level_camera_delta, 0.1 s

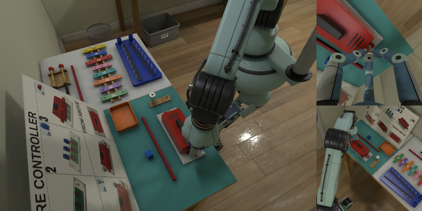R 102 551 248, 0 100 0, 61 0 -79, 19, tips 0 -18 146, 15 9 146, -15 8 146. Camera 1420, -1 81 59, 100 1 0

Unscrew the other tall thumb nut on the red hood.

R501500501500451500485t500511495i487489492m517493491
